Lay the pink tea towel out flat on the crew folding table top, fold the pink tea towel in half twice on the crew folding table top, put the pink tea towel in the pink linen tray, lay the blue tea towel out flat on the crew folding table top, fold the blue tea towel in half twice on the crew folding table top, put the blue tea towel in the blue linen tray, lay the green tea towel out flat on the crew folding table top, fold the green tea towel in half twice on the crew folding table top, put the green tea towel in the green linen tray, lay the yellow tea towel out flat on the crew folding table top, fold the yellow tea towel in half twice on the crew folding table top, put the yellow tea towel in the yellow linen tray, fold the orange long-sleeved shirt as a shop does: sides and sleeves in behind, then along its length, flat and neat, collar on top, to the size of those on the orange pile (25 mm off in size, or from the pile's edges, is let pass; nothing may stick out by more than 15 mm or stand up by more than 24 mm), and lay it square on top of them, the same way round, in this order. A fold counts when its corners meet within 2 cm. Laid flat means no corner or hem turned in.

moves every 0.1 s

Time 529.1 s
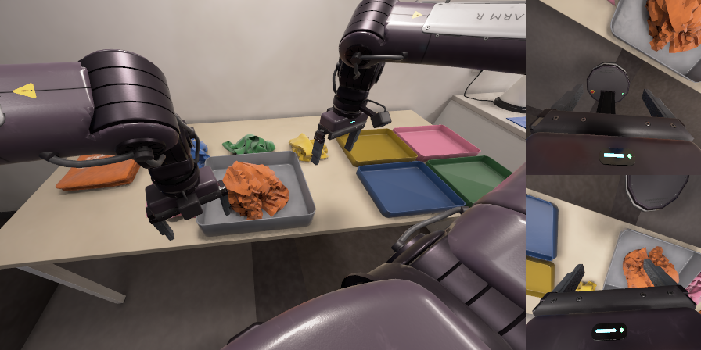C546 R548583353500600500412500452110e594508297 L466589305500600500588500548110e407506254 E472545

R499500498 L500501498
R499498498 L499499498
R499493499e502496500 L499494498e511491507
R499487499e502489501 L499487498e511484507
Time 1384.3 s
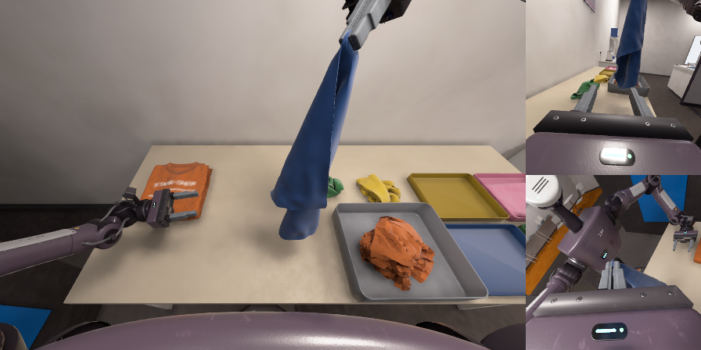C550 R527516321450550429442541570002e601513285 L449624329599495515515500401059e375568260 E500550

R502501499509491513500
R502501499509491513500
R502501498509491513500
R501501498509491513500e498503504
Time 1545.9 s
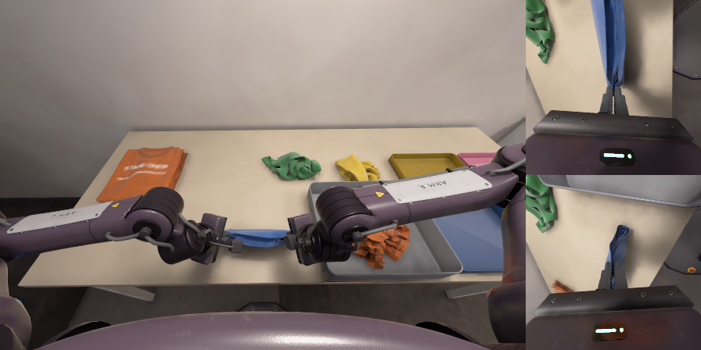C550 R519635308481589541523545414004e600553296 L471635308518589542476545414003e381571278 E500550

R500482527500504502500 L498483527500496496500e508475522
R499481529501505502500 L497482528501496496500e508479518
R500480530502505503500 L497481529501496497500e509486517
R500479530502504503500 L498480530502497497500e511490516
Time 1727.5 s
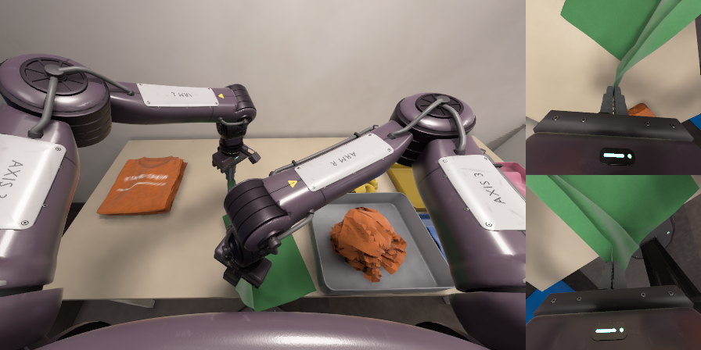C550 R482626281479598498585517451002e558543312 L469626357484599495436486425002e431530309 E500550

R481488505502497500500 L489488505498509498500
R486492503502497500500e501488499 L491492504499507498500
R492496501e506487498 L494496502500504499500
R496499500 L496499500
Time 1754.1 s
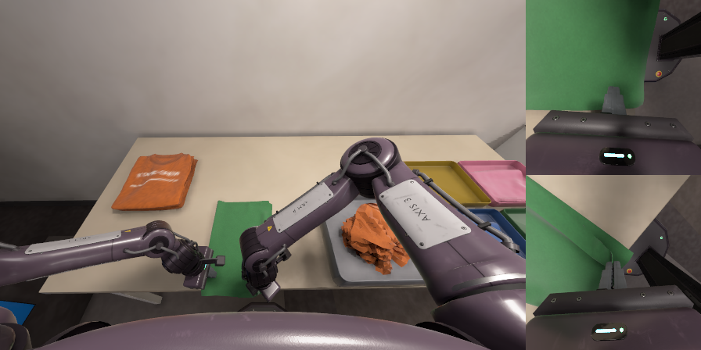C550 R500676282501600500567500426002e553564311 L458678290521598500491502400000e381577266 E500550

R508500499
R507501499
R506501499
R504501499
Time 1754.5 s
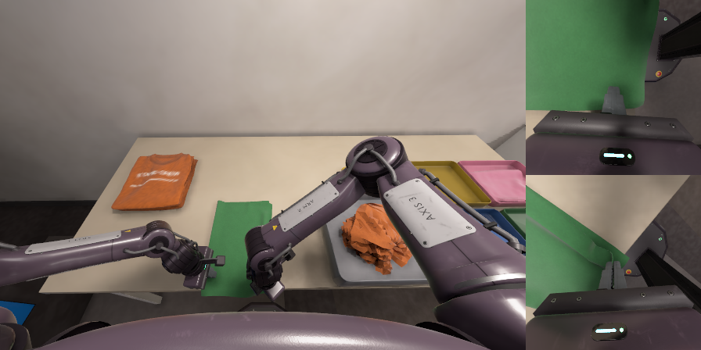C550 R503675282501600500567500426002e555564311 L458678290521598500491502400000e381577266 E500550

R503501499
hold
hold
hold
R501500500
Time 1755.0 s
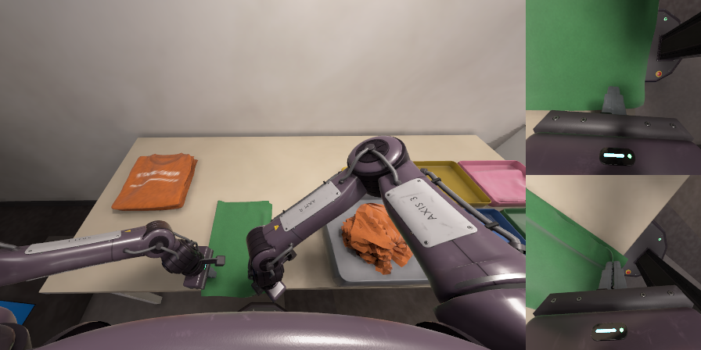C550 R503675282501600500567500426002e556564311 L458678290521598500491502400000e381577266 E500550

R501500500500498500500
R502501501500496500500
R502501502500495500500
R502501503500494500500
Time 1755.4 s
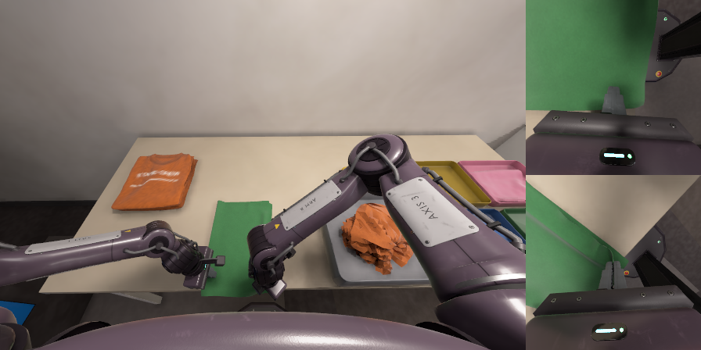C550 R504675283501600500571500429002e556563311 L458678290521598500491502400000e381577266 E500550

R502501503500494500500
R502501502500496500500
R502502501500498500500
hold
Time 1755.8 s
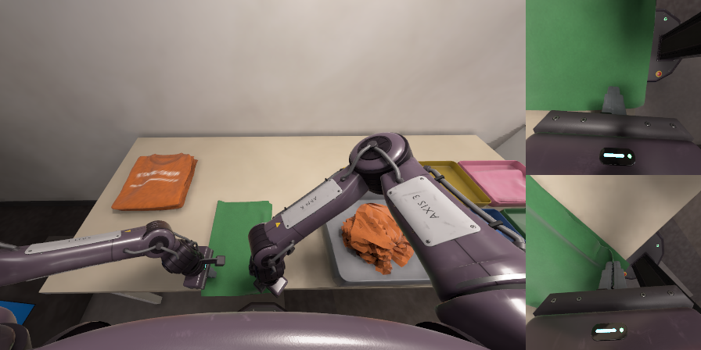C550 R504676284501600500575499434002e556562312 L458678290521598500491502400000e381577266 E500550

hold
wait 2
R501501499500501500500
R500501498500504500500
R500501497500506500500
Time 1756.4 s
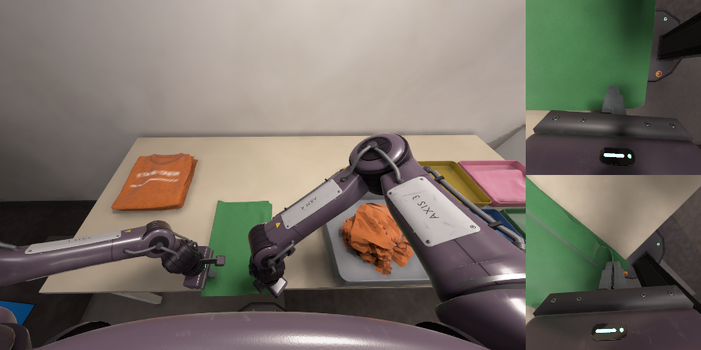C550 R504676283501600500573499431002e556563312 L458678290521598500491502400000e381577266 E500550

R501502496500506500500
R501502496500506500500
R500501497500504500500
R500501498500502500500
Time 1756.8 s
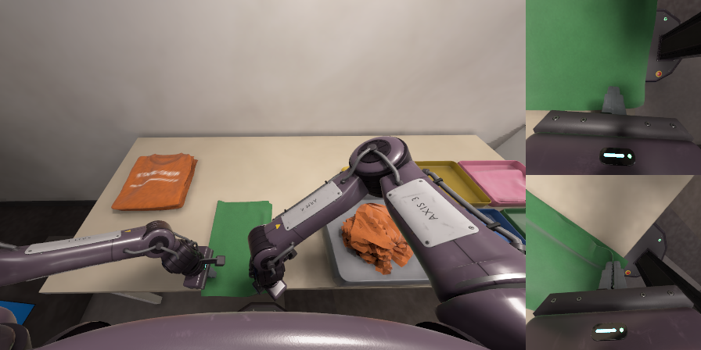C550 R504676282501600500568499426002e556564311 L458678290521598500491502400000e381577266 E500550

hold
hold
R501502499
R501502499500500500514
R501503499500500500504
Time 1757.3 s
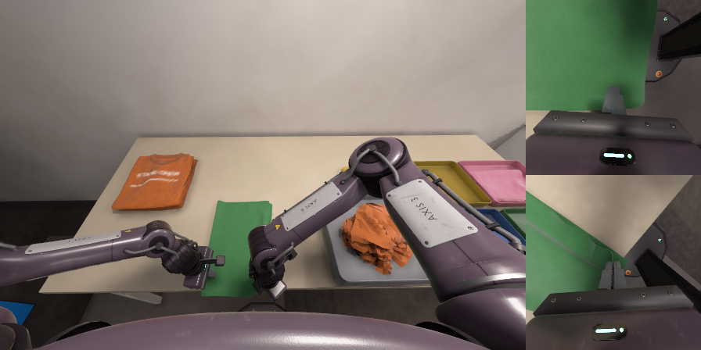C550 R504676282501600500567499426002e556564311 L458678290521598500491502400000e381577266 E500550

R501504499500500501509
hold
R502502499
hold
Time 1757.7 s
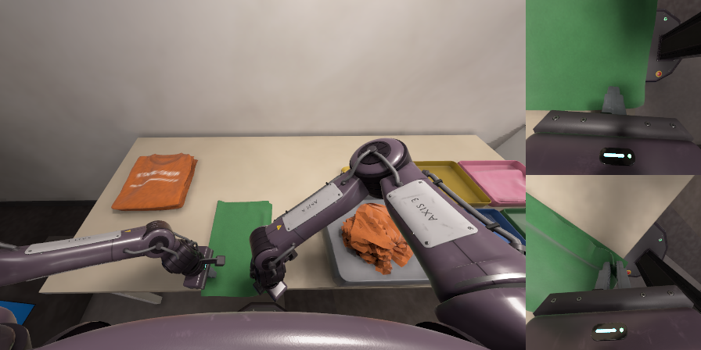C550 R504677282500600500567500426011e557565311 L458678290521598500491502400000e381577266 E500550

R501501498500501500509
hold
R501501499500500500504
R503501498
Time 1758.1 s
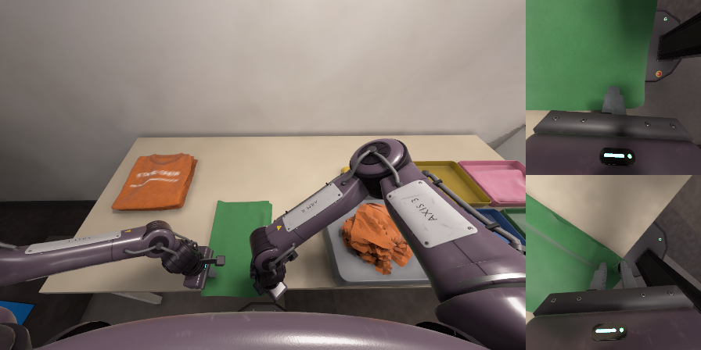C550 R504677282500600500567500426024e557565311 L458678290521598500491502400000e381577266 E500550

R504501496
R506501494
R507501492
R507500492e500495501 L501501500
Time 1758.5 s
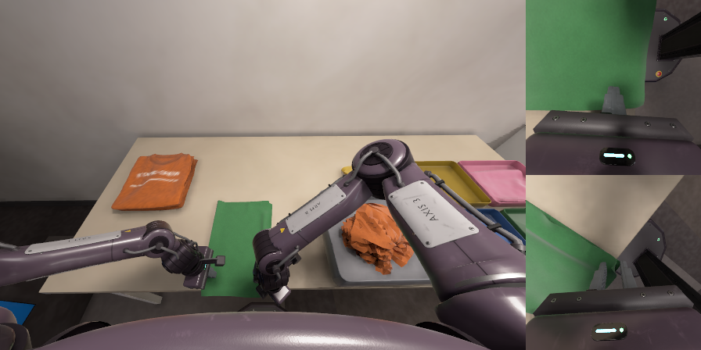C550 R507677279500600500567500426024e558565311 L458678290521598500491502400000e381577266 E500550

R506498493e500493501 L500499500
R505493495e503492501 L500493501
R504488497 L501487502
R503485498 L501484502
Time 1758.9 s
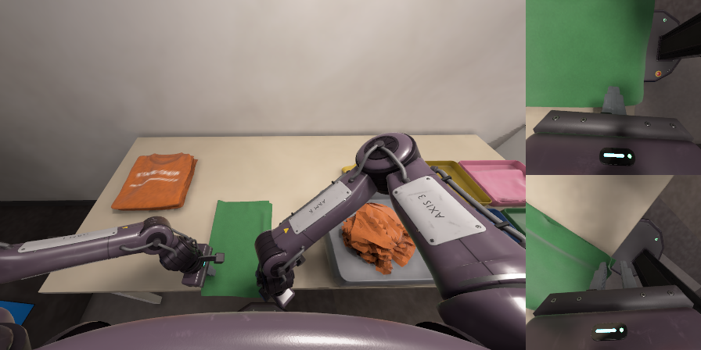C550 R508672278500600500567500426024e559562312 L458673291521598500491502400000e380576266 E500550

R503483498 L501482503
R502483499 L501481503
R501485499 L501483502
R501490499 L500489501
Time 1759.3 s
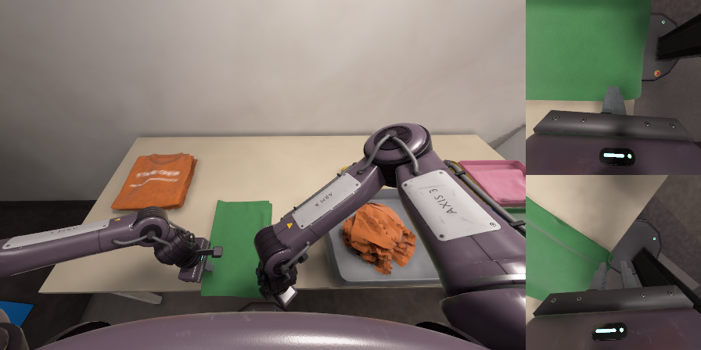C550 R509665278500600500567500426024e561557312 L458665292521598500492502400000e379573266 E500550

R501495498 L501494500
R501499499 L501498500
L501500500
hold
R501501499
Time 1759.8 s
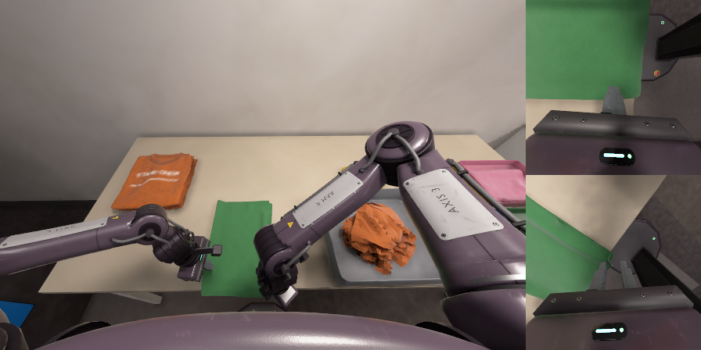C550 R509664277500600500567500426024e561557312 L458664292521598500491502400000e379572266 E500550

R501501499501500500503
R500502500
R498503501500500500490
R496506504
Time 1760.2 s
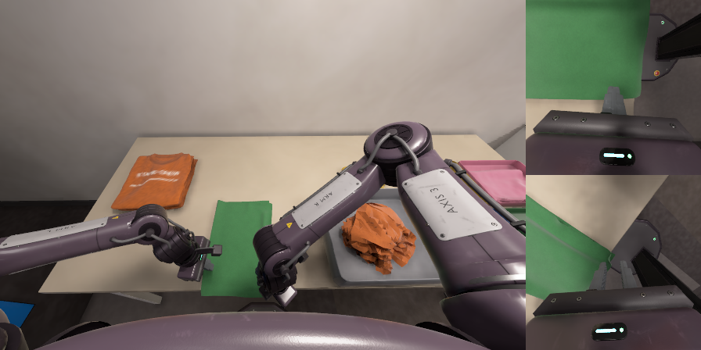C550 R508664278501600500567500426024e561557312 L458664293521598500491502400000e379572266 E500550

R493509506500500500484
R491511507
R491511508500500500473
R493511507
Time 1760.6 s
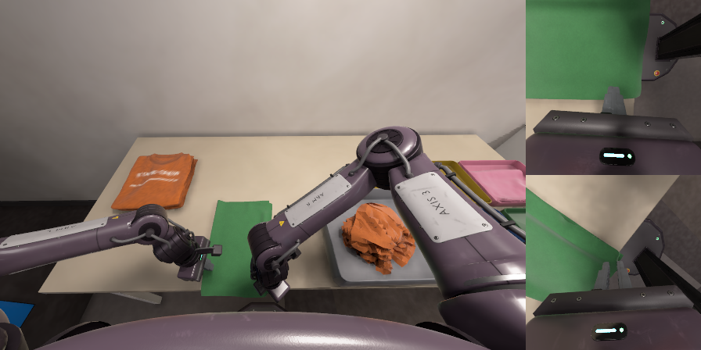C550 R505668281501600500567500426006e558559312 L458664292521598500491502400000e379572266 E500550

R494511505
R497511503
R500511501
R501510499
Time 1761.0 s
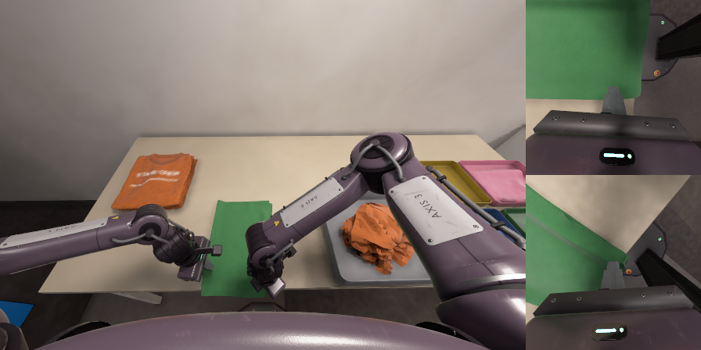C550 R503673283501600500567499426000e556562312 L458664292521598500491502400000e379572266 E500550

R503509497
R504507495
R505504494
R506503493
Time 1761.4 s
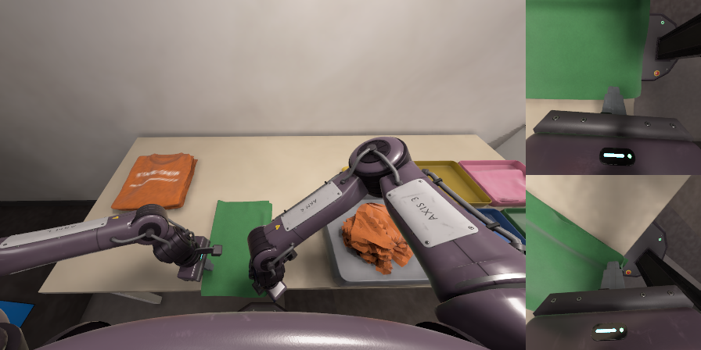C550 R504676282501600500567500426000e557564311 L458664292521598500491502400000e379572266 E500550

R507503493e502496501
R507503494
R506502495
R504502496
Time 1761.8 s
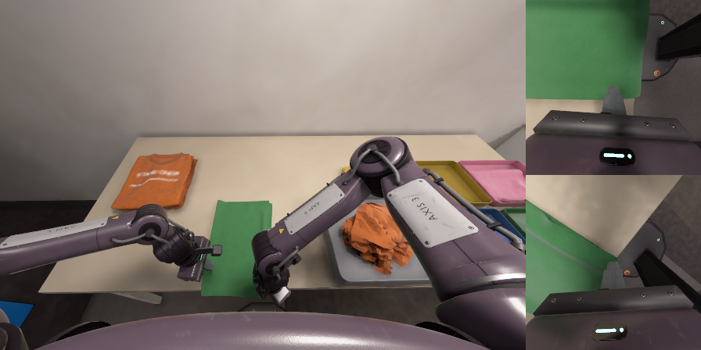C550 R507676279501600500567500426000e557564311 L458664292521598500491502400000e379572266 E500550

R503500497
R502494498
R500488499
R499484499
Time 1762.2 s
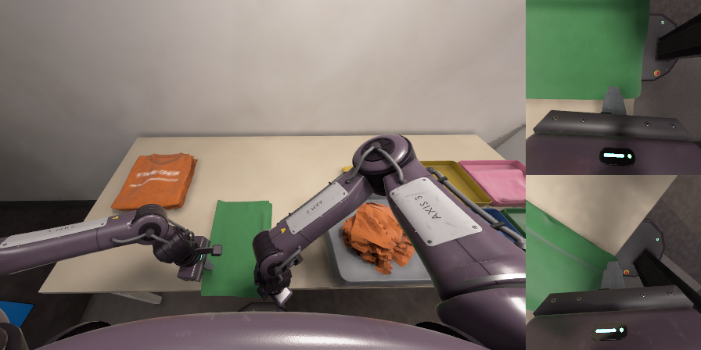C550 R507674279501600500567500426000e558563311 L458664292521598500491502400000e379572266 E500550

R498481500
R498481500
R498483500
R499488501
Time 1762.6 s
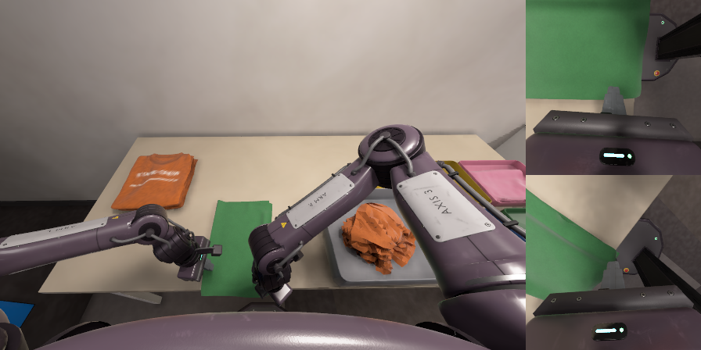C550 R506665279501600500567500426000e559558312 L458664292521598500491502400000e379572266 E500550

R500493500
hold
hold
hold
R500501499
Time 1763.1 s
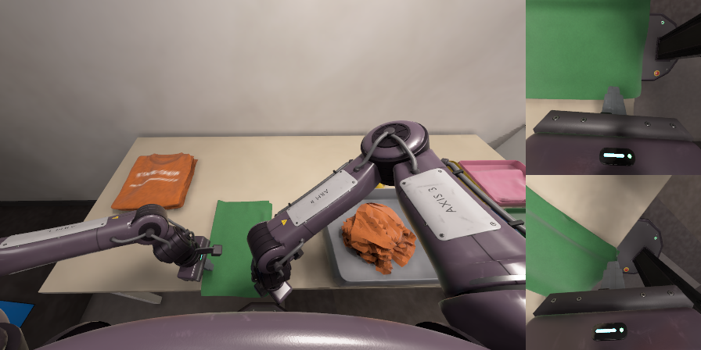C550 R506663279501600500567500426000e559556312 L458664292521598500491502400000e379572266 E500550

hold
R500504500
R499508501
R498513502
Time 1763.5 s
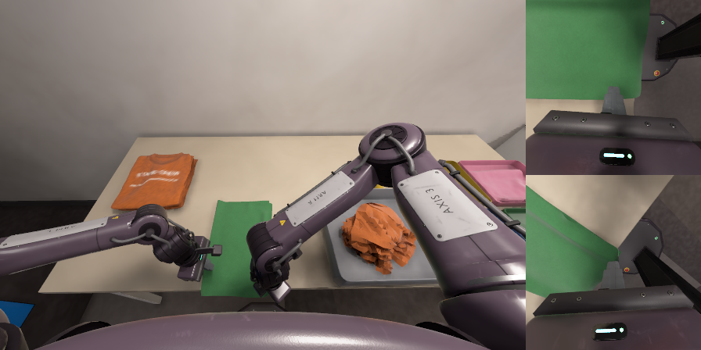C550 R505665280501600500567500426000e558557312 L458664292521598500491502400000e379572266 E500550

R497518503
R497519503e495506499
R498517501
R501516499
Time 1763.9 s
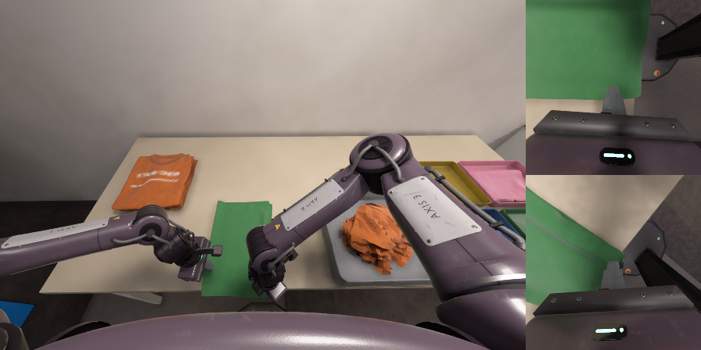C550 R504674281501600500567500426000e556562312 L458665293521598500492502400000e379572266 E500550

R503514498
R504510497
R504507496
R505504494
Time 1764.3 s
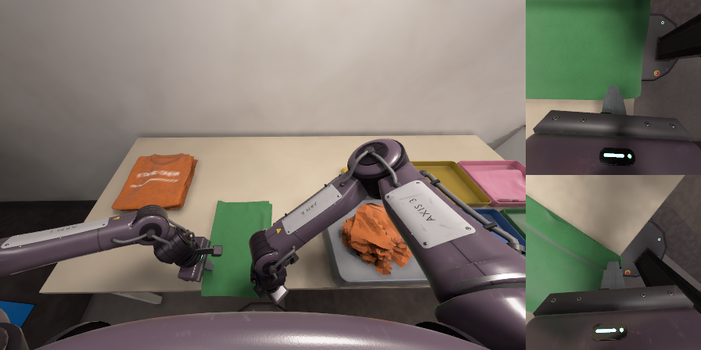C550 R505677280501600500567500426000e556565311 L458665292521598500491502400000e379572266 E500550

R506503493
R507502494
R506502495
R505502495
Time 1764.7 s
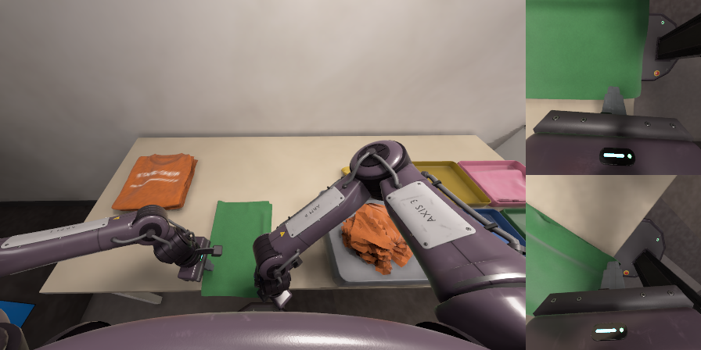C550 R507678278501600500567500426000e558566311 L458665292521598500491502400000e379572266 E500550

R504502495
R504501496
R503500496
R503496497
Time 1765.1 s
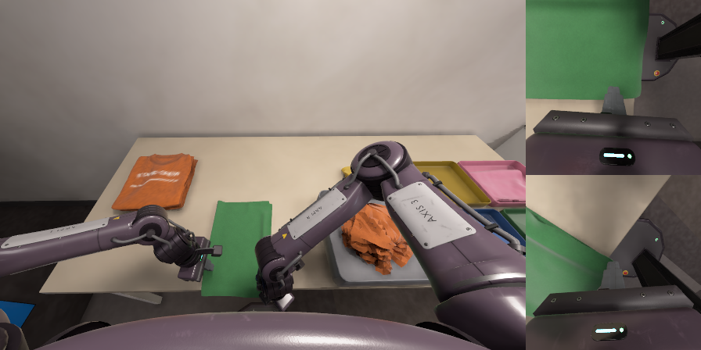C550 R509678276501600500567500426000e558566311 L458665292521598500491502400000e379572266 E500550

R503491498
R502485498
R501481498e501483503
R501481499
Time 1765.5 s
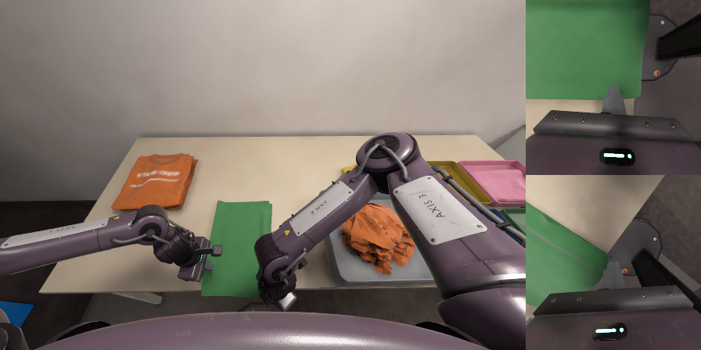C550 R509671276500600500567500426000e559562312 L458665292521598500491502400000e379572266 E500550

R501483499
R501488499
R502493499
R501497499
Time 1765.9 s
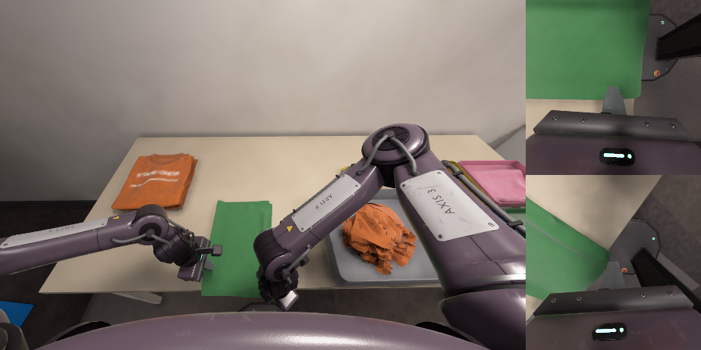C550 R509665276501600500567500426000e560558312 L458665293521598500491502400000e379572266 E500550

hold
hold
B500501500
B500508500
B500521499
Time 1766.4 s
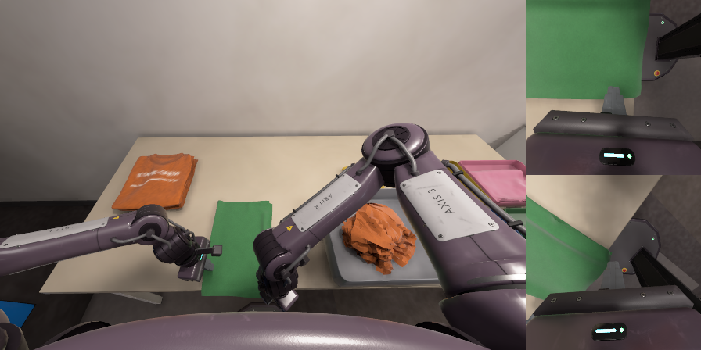C550 R509665276501600500567500426000e559558312 L458665292521598500491502400000e378572266 E500550

B500534499
B500541499
B500539499
B500530499
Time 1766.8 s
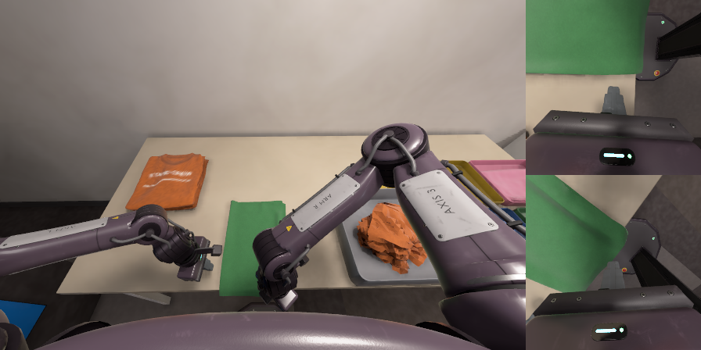C550 R510665276501600500567499426000e561558312 L458665293521598500492502400000e380572266 E500550

B500516500
hold
hold
hold
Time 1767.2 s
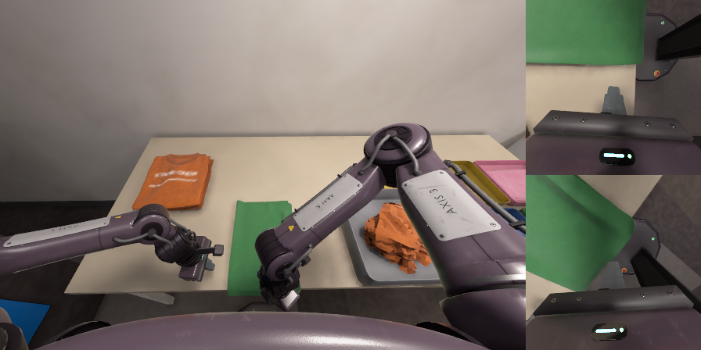C550 R510665276501600500567500426000e562557312 L459665293521598500491502400000e380573267 E500550

hold
hold
hold
hold
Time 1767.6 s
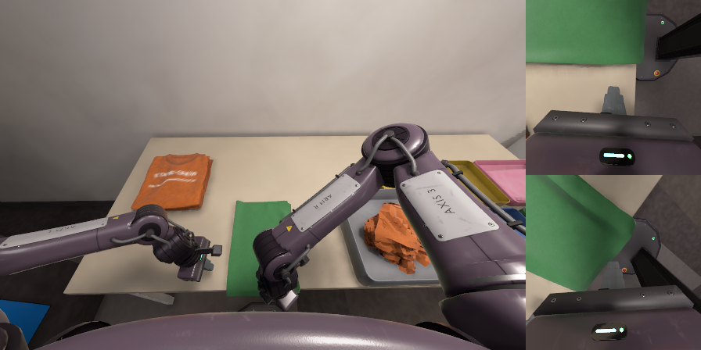C550 R509665276501600500567500426000e561558312 L458665292521598500491502400000e379572266 E500550

hold
hold
R501501500
R501500503500502500500 L500500501
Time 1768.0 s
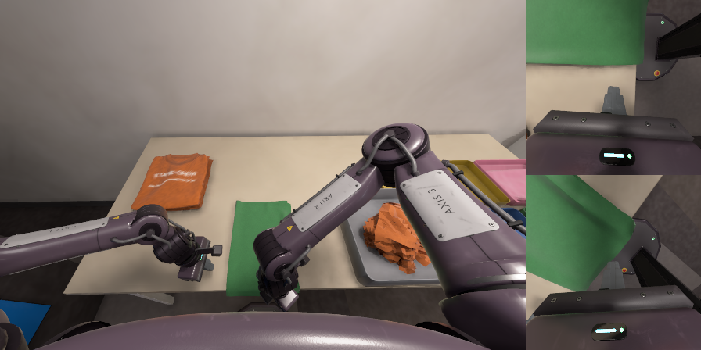C550 R509665276501600500567500426000e560558312 L458665292521598500491502400000e379572266 E500550

R502499507500505500500 L501499505500499501500
R505497515500509500500 L503497512500497501500
R508495523500513500500 L505496518499496501500
R509493527500516500500 L506495522499495502500
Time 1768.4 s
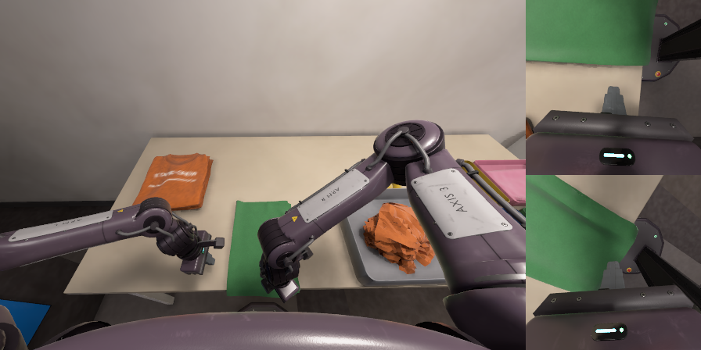C550 R511663282501600500556499417000e566555312 L459663298520598500495501400000e381573270 E500550

R509492528501517501500 L506494523499495503500
R509491529501517501500 L505494523499495502500
R509491530500517500500e518486496 L505494523500495502500
R509491529500517500500 L505494523500495502500
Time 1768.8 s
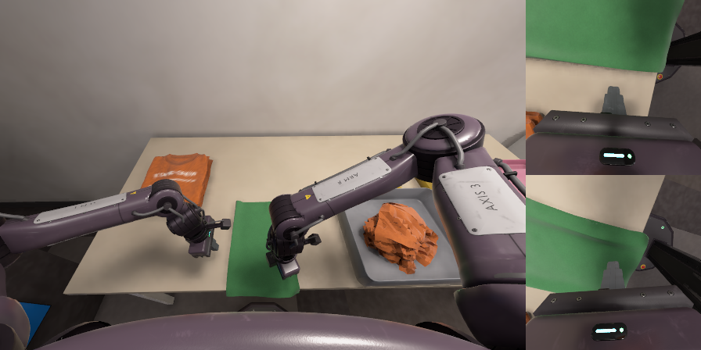C550 R514659294500600500536500407000e575551310 L460661307517599500502500400000e385574277 E500550

R508491528500517500500 L505493523499495502500
R509492528500517500500 L505493523499495502500
R510493528500517500500 L506493523500495502500e514491520
R510493529500517500500 L506494523499495502500e515486522
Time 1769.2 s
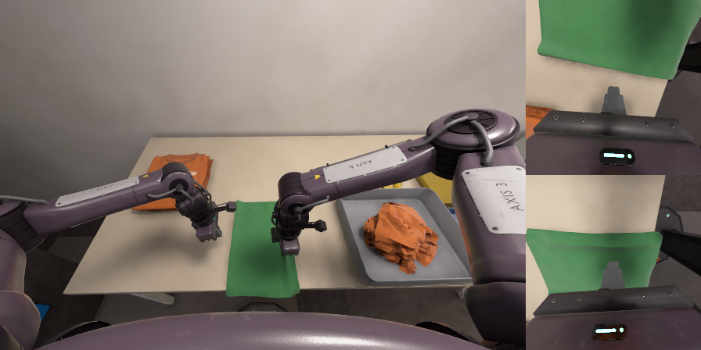C550 R518655308500600500508500400000e581548308 L463657319514599500511499401000e391573284 E500550

R509493529501517500500 L506494523499495502500e515486522
R509495528500517500500 L505496522500495502500e515487520
R508498528500517501514 L505498522500495502500e515487518
R507503528500517501508 L506501520499494501500e515492514
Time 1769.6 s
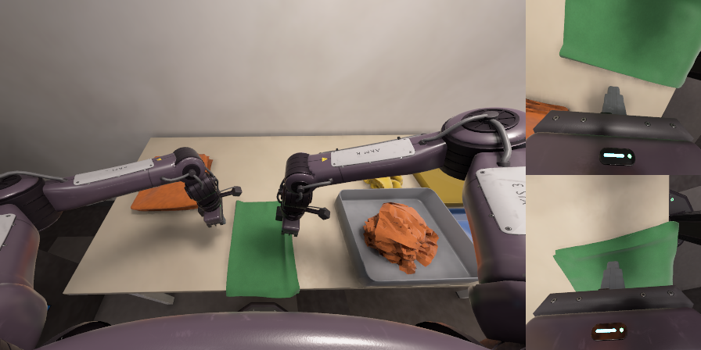C550 R522652321500600500481500402000e585547307 L465655329511599500518498402000e397567292 E500550

R506508527499517501511 L507504519499493500500
R506511526499517501500 L507505519500493499500
R506511526499517501500 L506506519500493499500
R506511526499517501500 L506506519499493499500
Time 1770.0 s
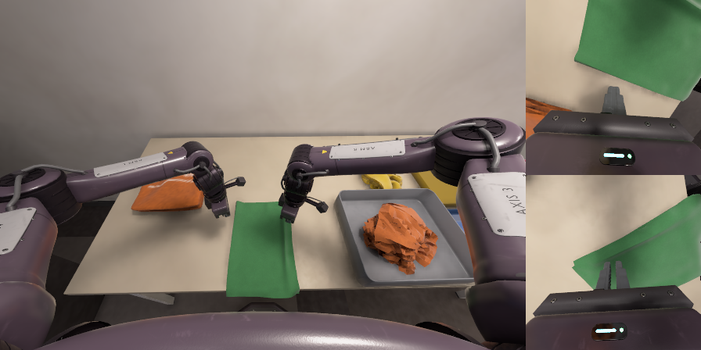C550 R524656332498600498460498409009e584552307 L467657337511599500527497404000e402569296 E500550

R505511525499516501515 L507506519499493499500
R505511525499516501500 L507506519500493500500
R505511526499517501504 L506507518500493500500
R506511526499517501500 L506507519500493499500
